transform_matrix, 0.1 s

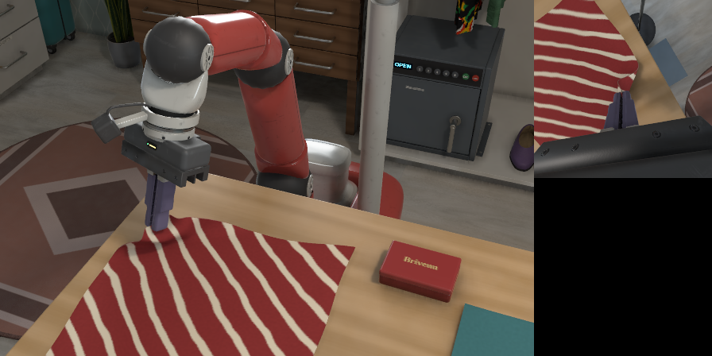R 555 26 939, 31 -9 -95, -31 -95 -1, 2. Camera 1106 435 1520, -72 -33 -61, -39 92 -3
matrix: 0.900 -0.309 0.307 0.555 -0.295 -0.951 -0.093 0.026 0.321 -0.007 -0.947 0.939; gripper: 0.002

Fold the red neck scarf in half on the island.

matrix: 0.918 -0.078 0.388 0.583 -0.074 -0.997 -0.025 0.080 0.389 -0.006 -0.921 0.946; gripper: 0.000
